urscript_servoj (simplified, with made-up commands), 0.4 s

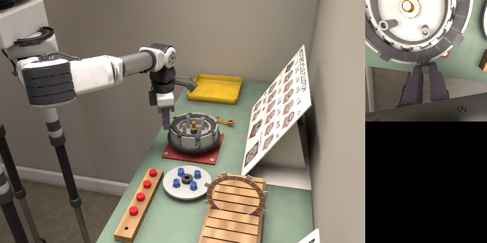R joints 54 106 -91 131 -78 78 53, 594 74 97, 1 0 -100, 38 -93 0, 11. Torso joints 643. Base. Camera 895 -813 685, -23 82 -53, 97 25 -3
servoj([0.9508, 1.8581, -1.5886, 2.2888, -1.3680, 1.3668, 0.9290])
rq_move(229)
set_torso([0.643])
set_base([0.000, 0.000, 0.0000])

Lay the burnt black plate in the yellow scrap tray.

servoj([0.9709, 1.8903, -1.5137, 2.2788, -1.2947, 1.4049, 0.9093])
rq_move(255)
set_base([0.000, 0.000, -0.0001])
